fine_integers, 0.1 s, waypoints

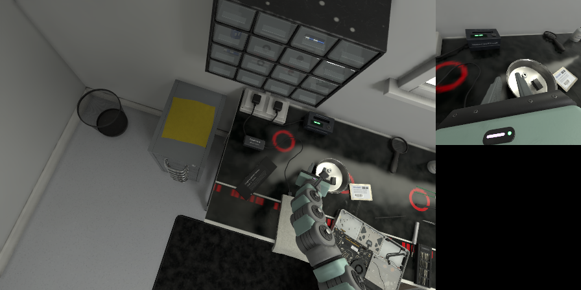R 592 -143 808, 70 -38 -61, -20 -92 35, 36. Base. Camera 289 314 1719, 28 -3 -96, 28 -95 12
59194,-14281,80788,24997,-689,10992,3585,0,0,0

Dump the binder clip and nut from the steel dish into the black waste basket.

59749,-14862,79488,25039,-698,11003,3585,-2,1,0
